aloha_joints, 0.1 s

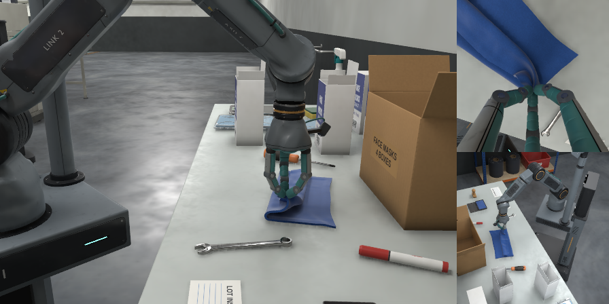R joints -55 39 92 -16 58 84, 367 440 59, 0 0 -100, 71 -70 0, 1, tips 0 -8 146, 9 5 146, -6 3 147. Torso joints 537. Camera 850 -160 380, -70 65 -30, 68 74 0
[-0.963, 0.672, 1.604, -0.274, 1.011, 1.470, 0.01, 0.000, -0.008, 0.146, 0.009, 0.005, 0.146, -0.006, 0.003, 0.147, 0.537]

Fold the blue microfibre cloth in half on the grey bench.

[-1.014, 0.635, 1.676, -0.258, 0.965, 1.578, 0.16, 0.000, 0.013, 0.133, -0.018, -0.010, 0.126, 0.022, -0.012, 0.125, 0.537]
